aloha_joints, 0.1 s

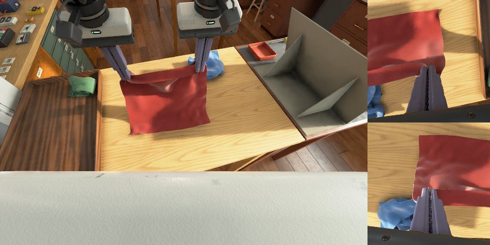R joints 108 19 -97 89 -82 85 -118, 507 -49 215, 17 1 -99, -13 99 -1, 2. L joints 115 41 -104 106 -81 84 -108, 474 178 213, 17 2 -99, -14 99 0, 2. Torso joints 354. Base. Head 0 60. Camera 137 0 506, 50 0 -87, 0 -100 0
[2.000, 0.715, -1.818, 1.857, -1.412, 1.468, -1.891, 0.02, 1.878, 0.338, -1.688, 1.553, -1.437, 1.488, -2.068, 0.02, 0.354, 0.000, 0.000, 0.000, 0.001, 1.046]

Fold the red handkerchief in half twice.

[1.996, 0.696, -1.823, 1.789, -1.408, 1.468, -1.941, 0.00, 1.871, 0.309, -1.685, 1.475, -1.439, 1.491, -2.123, 0.00, 0.354, 0.000, 0.000, 0.000, 0.001, 1.046]
